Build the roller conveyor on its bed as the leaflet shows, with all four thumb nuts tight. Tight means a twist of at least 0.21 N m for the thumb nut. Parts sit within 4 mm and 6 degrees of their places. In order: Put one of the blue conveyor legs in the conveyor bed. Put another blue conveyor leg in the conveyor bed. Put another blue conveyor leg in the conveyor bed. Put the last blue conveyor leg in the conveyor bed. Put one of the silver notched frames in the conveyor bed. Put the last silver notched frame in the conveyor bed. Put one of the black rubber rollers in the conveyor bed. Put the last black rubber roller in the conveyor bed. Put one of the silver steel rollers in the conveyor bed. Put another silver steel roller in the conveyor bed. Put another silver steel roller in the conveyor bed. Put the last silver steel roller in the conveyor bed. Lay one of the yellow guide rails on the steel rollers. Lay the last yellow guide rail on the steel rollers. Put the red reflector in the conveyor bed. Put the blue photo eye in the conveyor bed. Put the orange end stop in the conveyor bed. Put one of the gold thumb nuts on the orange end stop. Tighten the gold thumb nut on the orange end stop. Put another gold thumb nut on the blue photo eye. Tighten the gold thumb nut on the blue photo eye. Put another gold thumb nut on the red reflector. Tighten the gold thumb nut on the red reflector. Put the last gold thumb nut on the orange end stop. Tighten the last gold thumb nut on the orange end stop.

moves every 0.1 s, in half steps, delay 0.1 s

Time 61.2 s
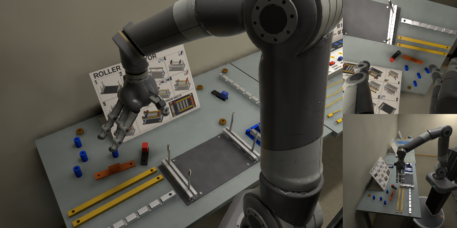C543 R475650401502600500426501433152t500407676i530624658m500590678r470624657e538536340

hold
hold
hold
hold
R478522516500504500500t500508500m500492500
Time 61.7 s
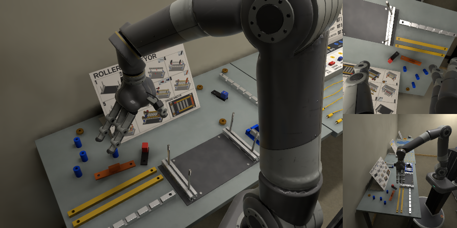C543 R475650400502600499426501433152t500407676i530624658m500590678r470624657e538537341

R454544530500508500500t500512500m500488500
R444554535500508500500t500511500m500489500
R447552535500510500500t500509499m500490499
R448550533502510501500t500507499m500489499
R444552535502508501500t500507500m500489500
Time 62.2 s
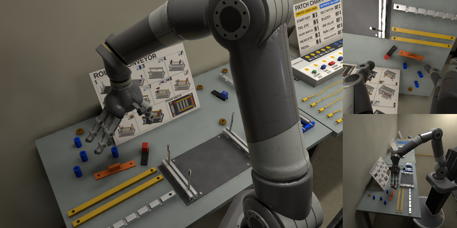C543 R461663409503600498420501440126t500423676i530624658m500572678r470624657e526545357

R444550535502508501500t500507500m500488500
R448548533502508501500t500507500m500487500
R462546526503506502500t500508500m500488500
R475542516503504502500t500508499m500488500
R481538511t500508499m500488500
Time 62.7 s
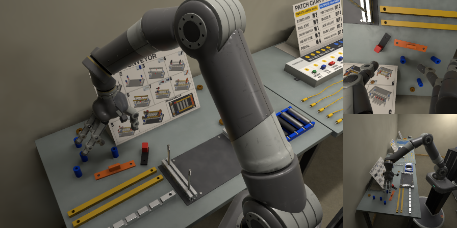C543 R449676417503600499416501445098t500433676i530624658m500554678r470624657e515555367

R484538510500502503500t500509500m500488500
R483540512t500510500m500488500
R485538513502502501500t500510500m500488500
R489522507t500510500m500495500
R496506502500502500500t500509500m500496500
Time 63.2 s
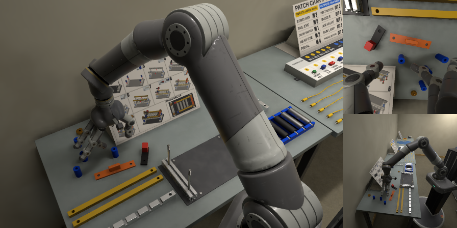C543 R445686420502600499415501447068t500446676i530624658m500537678r470624657e510561372

Rt500512500m500498500
Rt500512500
Rt500512500
Rt500507499i500499501m500487497r500499501
Rt500503500i500501499m500497500r500500499
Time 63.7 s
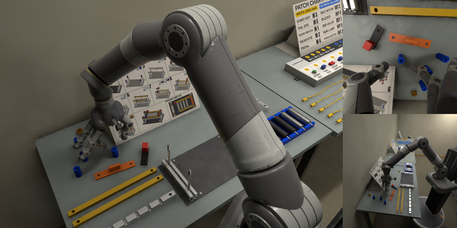C543 R445686420502600499415501447048t500461676i530624658m500533678r470624658e510561372

R498512499502496501500t500505500m500498500
R498526496502490501500i500501499
R497532495500488500500t500502500m500500501
R497532495500490500500t500504499i500499501m500492498r500503498
R498530496502494501500t500502500i500501499m500501500r500505495
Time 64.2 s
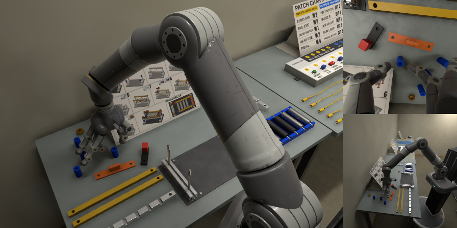C543 R444693419502600499419501441040t500465676i530623658m500529678r470620662e508564374

R501528498i500502498
R503526500i500502498
R500526500500500500500m500502501
R500516500i500503497
Ri500503497
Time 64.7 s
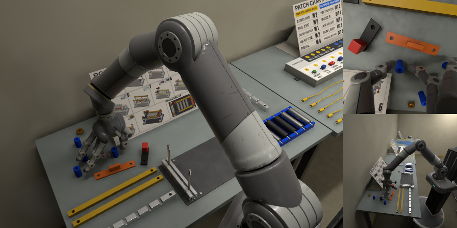C543 R444699419502600500420501440041t500467676i530623659m500531678r470624657e506567376

hold
hold
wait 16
R499502502
R498504503t500504500i500502498m500495500
Rt500505500
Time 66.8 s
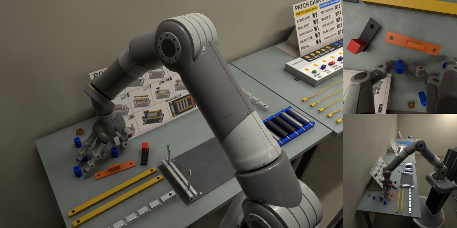C543 R444700419501600500420501440040t500467676i530622659m500530678r470624657e506567376

R500502500m500494500
Rt500505500i500503497m500494500
Rt500504500m500494500
Rt500504500m500494500
Rt500504500m500494500
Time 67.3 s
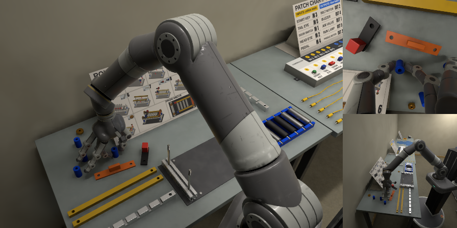C543 R444700419501600500420501440024t500474676i530621661m500521678r470624657e506567376

Rt500504500m500494499
Rt500500501m500498499
Rt500503499i500503497m500493497r500498502
Rt500507497i500499501m500488495r500496504
Rt500510496i500495504m500485494r500492506
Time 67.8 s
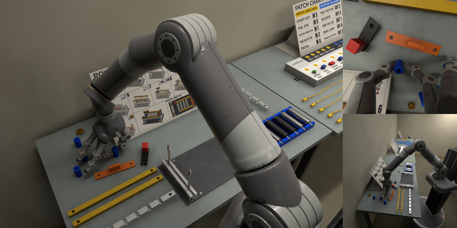C543 R444700419501600500420501440019t500476676i530620662m500518678r470623658e506567376

Ri500493506m500486495r500492506
R500498500i500492506r500492506
R502484501i500493505r500492505
R502472501r500492505
R500466500i500499501r500492505
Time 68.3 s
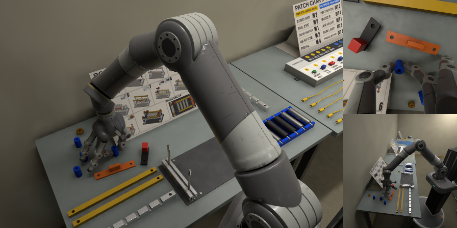C543 R444697419501600500420501440018t500477675i530607671m500518678r470610667e507566375

R503464500r500493504
R515452497r500493504
R527438491498502499500r500494504
R534432489498504499500r500495503
R534434489498504499500r500494503
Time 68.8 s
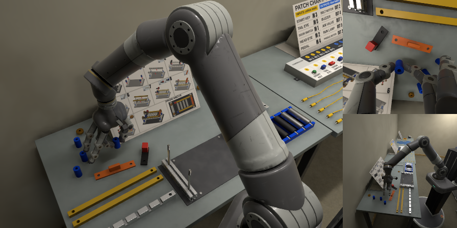C543 R449682418501600500419501441018t500477675i530608670m500518678r470600673e514557370

R534434489r500494503
R537434486498504499500
R548446481
R559462480
R564468479498504499500
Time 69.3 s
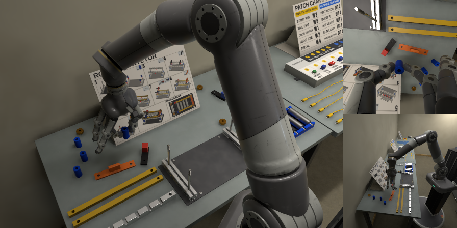C543 R462667413501600499418501443018t500477675i530608670m500518678r470595676e526546359

R566466481
R568466482500504497500
R561470484
R536482493
R511494499
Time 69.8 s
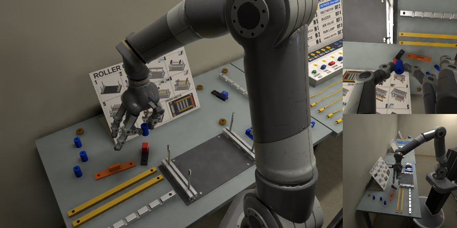C543 R477659409502600500416501446018t500477675i530608670m500518678r470594676e536539348

hold
hold
R525500491500502500500
R548504484
R556504480
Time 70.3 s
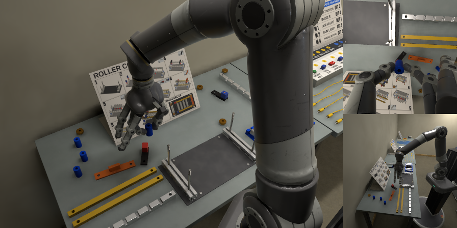C543 R483659407502600499416501446018t500477675i530608670m500518678r470594676e538538345

R552504479500502500500
R552506479
R550506481500502500500
R533504487
R511502496
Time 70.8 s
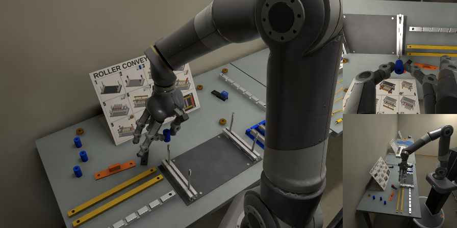C543 R496661402501600500415501448018t500477675i530608670m500518678r470594676e543535337

hold
hold
R501508498
R500516497
R497520498
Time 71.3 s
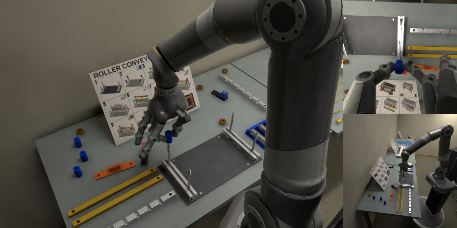C543 R496663402502600499415501448018t500477675i530608670m500518678r470594676e543535338

R497518498
hold
R500502500
R500500500
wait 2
R500502500
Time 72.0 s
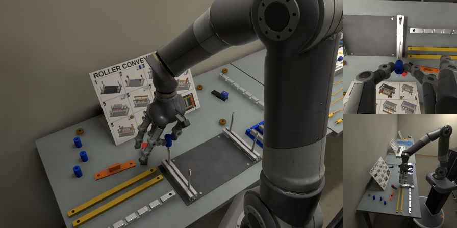C543 R495665402502600499415501448018t500477675i530608670m500518678r470594676e542536340

R501504498
R501504498
R502504501
R502506501
R500506500
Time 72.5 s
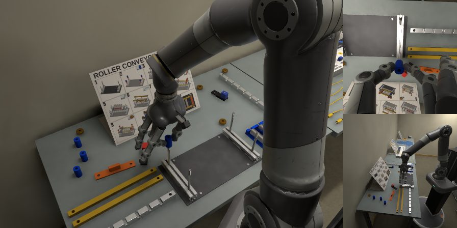C543 R496666402502600499415501448018t500477675i530608670m500518678r470594676e542536341

R501506498
R501506498
hold
hold
hold
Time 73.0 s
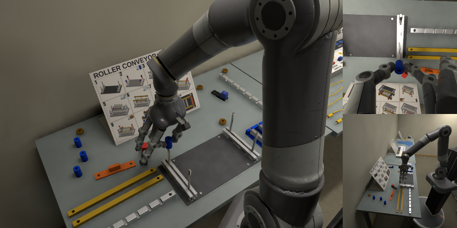C543 R496668401502600499415501448018t500477675i530608670m500518678r470594676e541536341

R500508500
R500516500
R500520500
R500520500
R500520500
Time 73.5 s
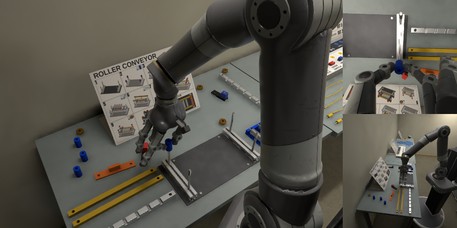C543 R496672401502600499415501448018t500477675i530608670m500518678r470594676e540537344

R500518500
R500518500
R502520501
R502520501
R500520500
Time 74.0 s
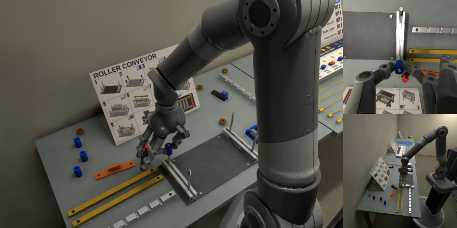C543 R496677402502600499415501448018t500477675i530608670m500518678r470594676e539538347

R500520500
R500520500
R501520498
R501520498
R500520500
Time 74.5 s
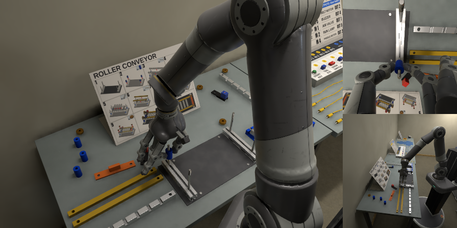C543 R496683401502600499415501448018t500477675i530608670m500518678r470594676e537540351

R498518499
R498518499
R500520500
R500520500
R498518499
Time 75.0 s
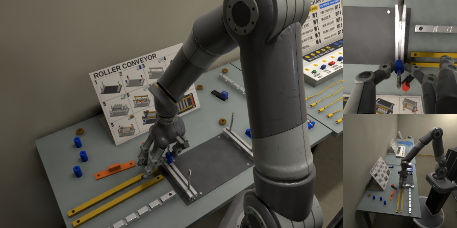C543 R495688401502600499415501448018t500477675i530608670m500518678r470594676e534542355

R498512499
R500504500
hold
hold
R500502500
R500506500
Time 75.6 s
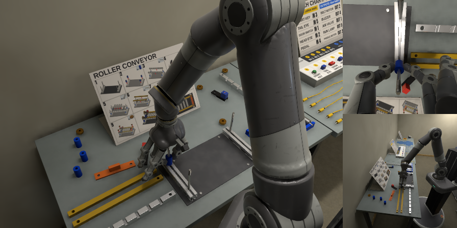C543 R495690401502600499415501448018t500477675i530608670m500518678r470594676e534543357

R500508500
R500508500
hold
Rt500507498m500490497
Rt500502499m500497499
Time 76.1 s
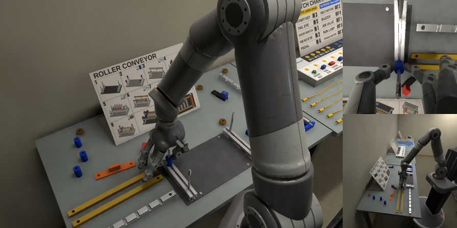C543 R495692401502600499415501448019t500476675i530608670m500519678r470594676e533543358

Rt500499500m500501500
Rt500498500m500502500
Rt500497500m500503500
Rt500496500m500504500
Rt500489500i500508494m500512500r500514492
Rt500492500r500520489
Ri500509493r500520488
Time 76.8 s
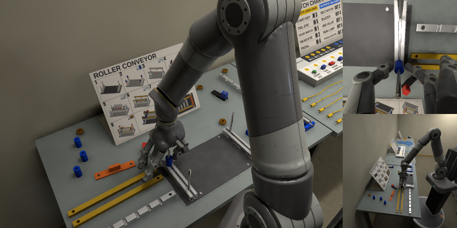C543 R495692401502600499415501448035t500469676i530612668m500527678r470601673e533543358

Ri500510492r500517488
Ri500508493r500511491
Ri500506495r500507494
Rr500504497
Ri500504497
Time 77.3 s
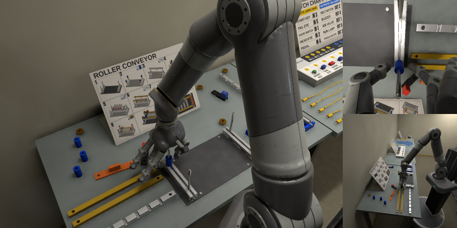C543 R495692401502600499415501448044t500465675i530622659m500532678r470623658e533543358

Ri500502498
R500494500
R500466500
R500436500i500502498
R500422500
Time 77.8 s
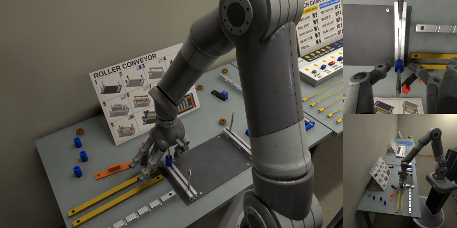C543 R495687402502600500415501448044t500465675i530623659m500532678r470625657e536540352

R499422502
R498424503i500503497
R500428500
R500454500
R500486500
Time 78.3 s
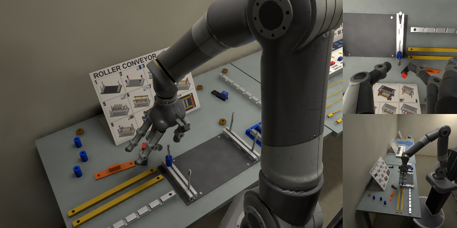C543 R495666402501600500415501448044t500465675i530622659m500532678r470625657e542536340

hold
hold
R461502498500498500500
R421504497499496502500
R404506493500494500500
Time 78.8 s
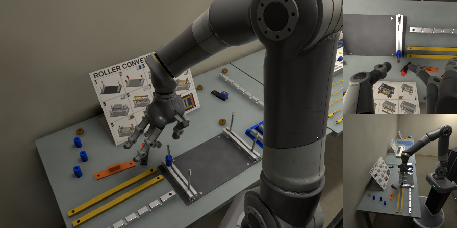C543 R490666401501600499415501447044t500465675i530622659m500532678r470625657e539537343

R405506492500494500500
R407504493500494500500
R407504496499494502500e462522539
R410506495500494503500
R414508496502494501500
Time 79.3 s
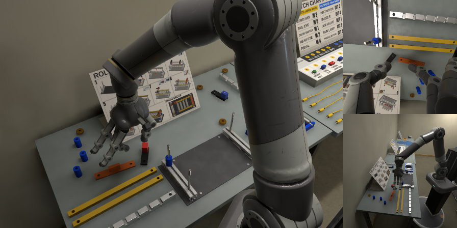C543 R463667400502600499418501442044t500465675i530622659m500532678r470625657e527543353

R412516495502494501500
R414528496500494503500
R417532499499494502500
R420532498500494500500
R421530497502494501500
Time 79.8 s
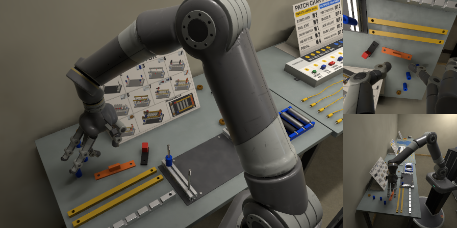C543 R440673399502600498422501438044t500465675i530622659m500532678r470625657e511553362

R421528494500494503500
R419528493500494503500
R422530492
R447532494502496501500
R472532496
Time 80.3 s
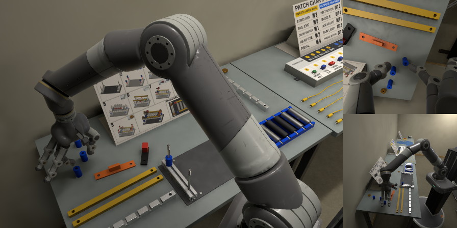C543 R418682397502600499425501434044t500465675i530622659m500532678r470625657e497566366

R484532498
R486530499
R491518498
R496506499
R500500500
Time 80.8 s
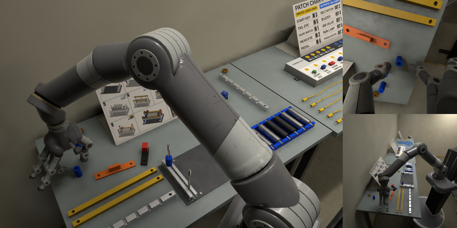C543 R414689396502600499425501433044t500465675i530622659m500532678r470625657e493570367

hold
hold
hold
R499510502
R498522503
R498526503
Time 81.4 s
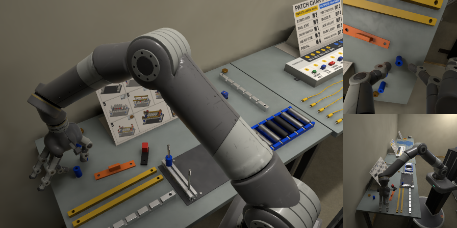C543 R414691396502600499425501433044t500465675i530622659m500532678r470625657e492571367

R499524502502502501500
R500522500
R500522500
R499522502
R499520502
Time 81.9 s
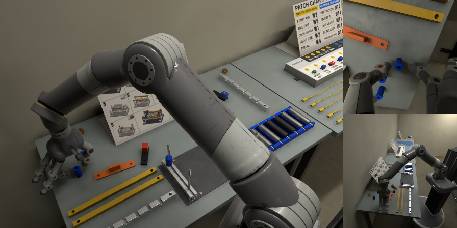C543 R414697397502600500425501434044t500465675i530622659m500532678r470625657e490574368

R500512500
hold
hold
Rt500503500i500502498m500496500
Rt500504500m500495500
Rm500495500
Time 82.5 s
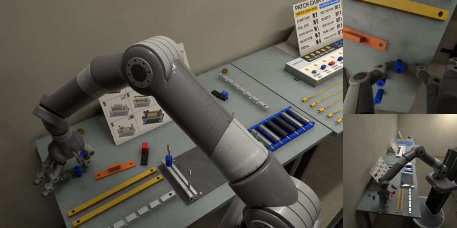C543 R413699397501600500425501434041t500466675i530622660m500531678r470625657e490575369

Rt500504500i500503497m500495500
Rt500504500m500495500
Rt500504500m500495500
Rt500504500m500495500
Rt500504500m500495500
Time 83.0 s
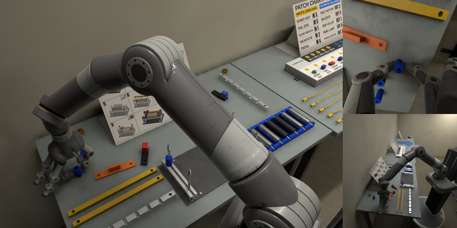C543 R413699397501600500425501434028t500472675i530621661m500523678r470625657e490575369

Rt500504500m500495500
Rt500504500m500495500
Rt500499501m500499500
Rt500502499i500503497m500494497r500499501
Rt500506497i500499501m500489495r500495504
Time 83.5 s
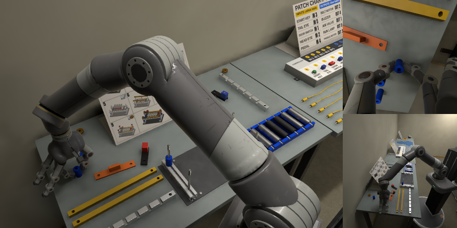C543 R413699397501600500425501434021t500475676i530620661m500519678r470624657e490575369

Rt500509497i500495504m500486495r500491508
Ri500493506
Ri500492506r500492506
Rt500509497i500493505r500492506
Rr500492505
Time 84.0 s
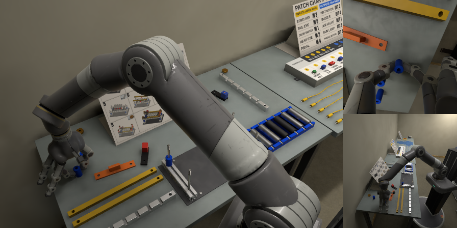C543 R413699397501600500425501434018t500476675i530609669m500517678r470613667e490575369

Ri500499501r500493505
R500496500
R501480498m500487495r500495503
R501462498r500500499
R504456498
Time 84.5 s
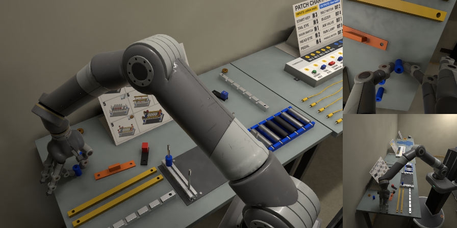C543 R414695397501600500425501434018t500476675i530608670m500517678r470604673e491573368

R506458499r500498501
R506458502r500493504
R510454503
R539448505498502499500
R568438507498506499500
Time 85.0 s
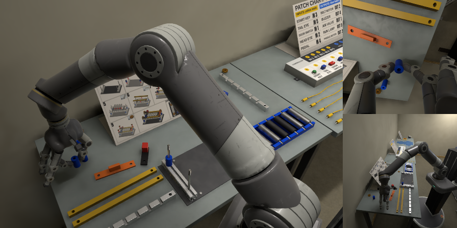C543 R418683397501600500424501434018t500476675i530608670m500517678r470599675e498565365

R581436510500506500500
R581438507498506499500
R576440506498508499500
R577442509500508497500
R578458510500508497500
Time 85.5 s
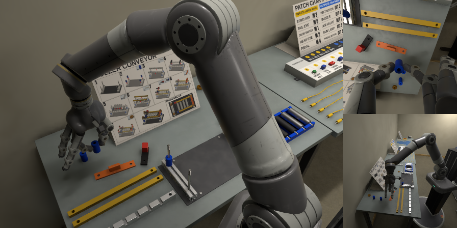C543 R440665399501600500420500440018t500476675i530608670m500517678r470599675e516549358

R576476514500508497500
R573486517498508499500
R573486517498510499500
R574484515498510499500
R574486515500510497500
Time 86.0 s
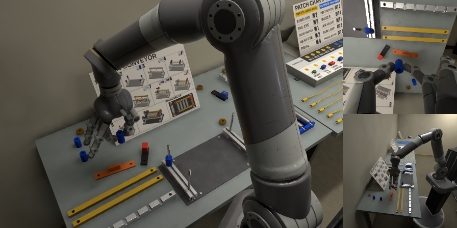C543 R460660404501600499415500447018t500476675i530608670m500517678r470599675e529542352

R581494523500510497500
R589500529498512499500
R595500531498514499500
R595498528500514500500
R593500530501514498500
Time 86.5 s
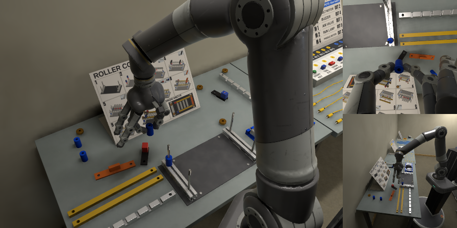C543 R485659411501600499410500457018t500476675i530608670m500517678r470599675e538538347

R592500532500514497500
R591502530498514499500
R589502529500514500500
R591502530501514498500
R590500535501512498500
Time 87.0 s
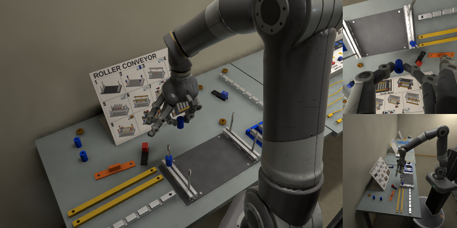C543 R510660419501600499405500470018t500476675i530608670m500517678r470599675e544537345

R591500533498512499500
R592500532498514499500
R591502533501514498500
R587502532501514498500
R572506528501510498500
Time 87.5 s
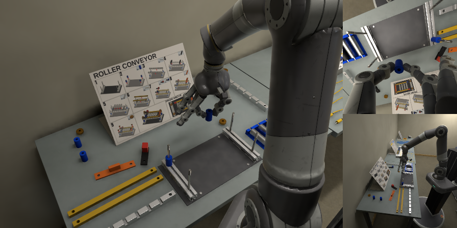C543 R535660429501600498402501482018t500476675i530608670m500517678r470599675e549537348

R555510528501508498500
R545510527501508498500
R540510524500506500500
R526506513
R509500505501502498500
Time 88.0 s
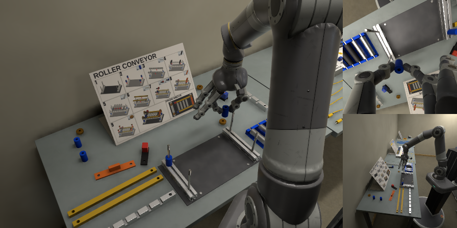C543 R547662435501600498401500488018t500476675i530608670m500517678r470599675e551539354

hold
hold
R511502509
R520502516
R525502517
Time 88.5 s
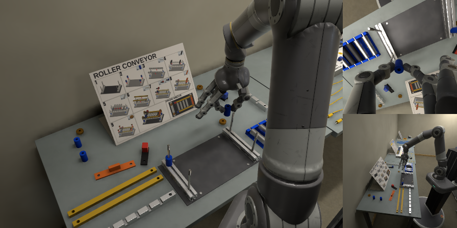C543 R549663437501600498401501488018t500476675i530608670m500517678r470599675e551540355

R525502517
R519502512
R512506507
R511508506
R511506506
